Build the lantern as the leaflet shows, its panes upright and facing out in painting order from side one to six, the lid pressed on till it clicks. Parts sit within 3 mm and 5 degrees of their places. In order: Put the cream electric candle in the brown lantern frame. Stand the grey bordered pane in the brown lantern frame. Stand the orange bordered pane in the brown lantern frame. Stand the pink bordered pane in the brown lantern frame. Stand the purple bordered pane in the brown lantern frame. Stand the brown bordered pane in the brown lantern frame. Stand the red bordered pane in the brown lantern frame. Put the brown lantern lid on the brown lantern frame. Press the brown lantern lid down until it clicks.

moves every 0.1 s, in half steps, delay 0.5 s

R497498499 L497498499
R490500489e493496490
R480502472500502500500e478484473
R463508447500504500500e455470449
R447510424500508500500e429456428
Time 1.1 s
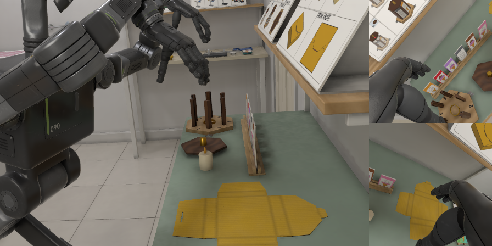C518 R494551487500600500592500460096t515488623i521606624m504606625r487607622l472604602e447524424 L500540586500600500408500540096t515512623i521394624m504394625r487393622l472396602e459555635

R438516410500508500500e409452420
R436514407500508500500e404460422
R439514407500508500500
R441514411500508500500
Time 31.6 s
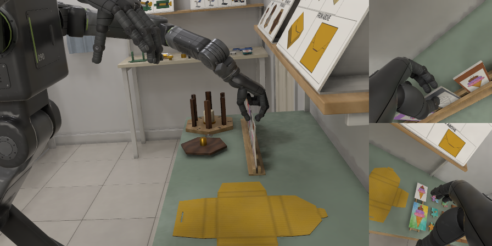C518 R471526426500600500594500466096t515488623i521606624m504606625r487607622l472604602e403513379 L543597540500600500400500510014t515467624i523438625m506438625r490460565l479461560e470531603

Li500504500
Li500505500m500505500
Lt500496500i500505500m500505500
Lt500496500i500505500m500505500
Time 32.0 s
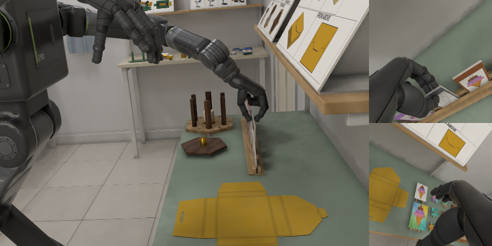C518 R471526426500600500594500466096t515488623i521606624m504606625r487607622l472604602e403513379 L543597540500600500400500510013t515466624i523439625m506439625r490460566l479461559e470531603

Li500505500m500505500
Lt500498499i500501499m500502499
Lt501491497i499503498m500504497r500500498l500500498
Lt502485494i498505497m499506496r500500497l501500497
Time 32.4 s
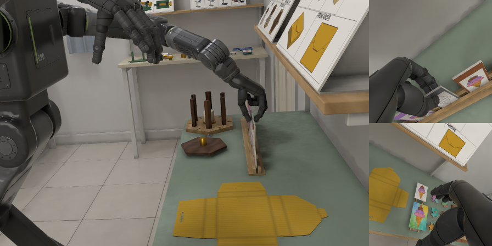C518 R471526426500600500594500466096t515488623i521606624m504606625r487607622l472604602e403513379 L543597540500600500400500510005t515463624i524444625m506444626r490460566l479461560e470531603

Lt502483494i498507497m499507496
Lm499508496r500500497l501499497
Lr500500497
Lt502485494l500500498
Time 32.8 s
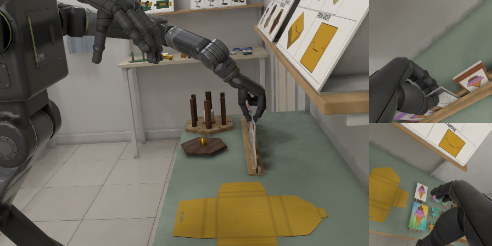C518 R471526426500600500594500466096t515488623i521606624m504606625r487607622l472604602e403513379 L543597540500600500400500510001t515462624i524446625m506447625r490460566l479461559e470531603

Lr500500497l500500498
hold
L498496501r500499497l500499498
L498482501
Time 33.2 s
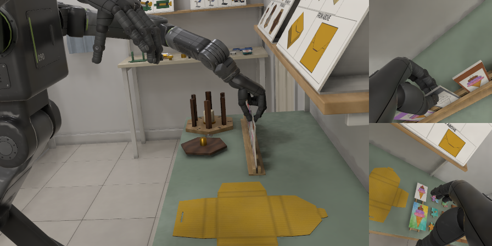C518 R471526426500600500594500466096t515488623i521606624m504606625r487607622l472604602e403513379 L543597540500600500400500510000t515461624i523446625m506447625r490460562l479460556e470531603

L495464503
L488440508r499499498l500499498
L479426517
L468420525e485458543
L456424533t501486494r500498499e478458551
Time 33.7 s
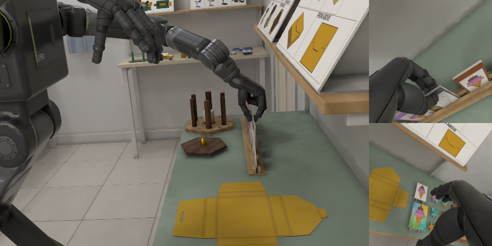C518 R471526426500600500594500466096t515488623i521606624m504606625r487607622l472604602e403513379 L543596540500600500400500510000t515461624i523446625m506447625r490459558l479459553e470530603

L451426537e472460556
L451430542e470466553
L450444549
L448458557
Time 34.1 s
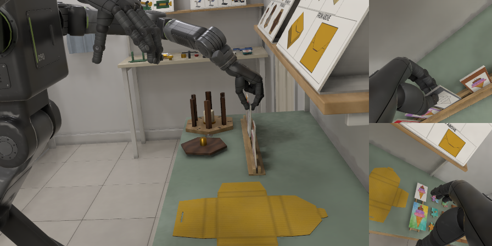C518 R471526426500600500594500466096t515488623i521606624m504606625r487607622l472604602e403513379 L540584542500600500400500509000t515460624i523446625m506447625r490458556l478458551e469525608

L442472564
L438476568
L437478571
L439476570
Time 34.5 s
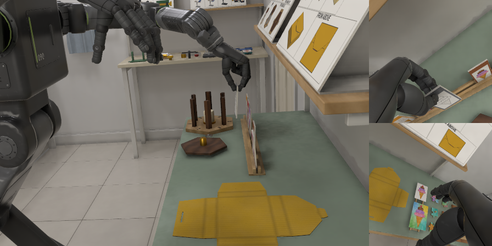C518 R471526426500600500594500466096t515488623i521606624m504606625r487607622l472604602e403513379 L531571550500600500400500509000t515461623i523446625m506447625r490457556l478458551e463518619

L441480571
L447484573
L454492578
L460496582
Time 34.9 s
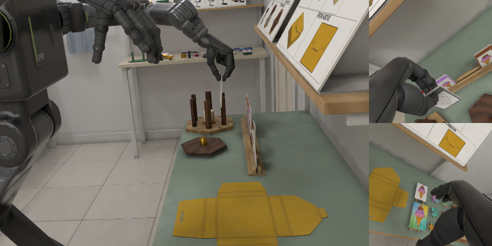C518 R471526426500600500594500466096t515488623i521606624m504606625r487607622l472604602e403513379 L520567562500600500400500509000t515461623i523446625m506447625r490457556l478458551e452516631

L462502586
L462502586
L465504582
L469502578
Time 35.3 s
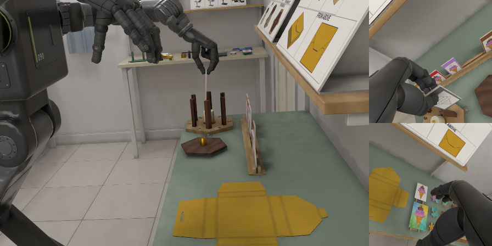C518 R471526426500600500594500466096t515488623i521606624m504606625r487607622l472604602e403513379 L510564576500600500400500510000t515461623i523446625m506447625r490457556l478458551e438515642

L475502562
L480500545
L489498523
hold
